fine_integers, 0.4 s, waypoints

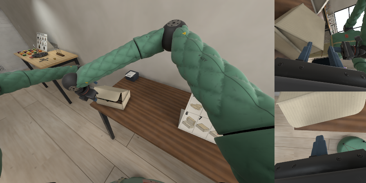R 574 291 174, 33 -10 -94, -28 -96 0, 0. L 770 365 181, -55 -80 -21, -53 15 83, 47. Base. Head 0 41. Camera 149 7 629, 74 0 -67, 0 -100 0
57373,29097,17384,30159,-4341,5361,0,77025,36482,18110,14978,-9709,-397,4651,0,0,0,-2,7206

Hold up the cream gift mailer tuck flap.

57299,29176,17364,30149,-4335,5360,0,68996,40597,14708,14535,-6525,1641,3151,-7,6,5,3,7210
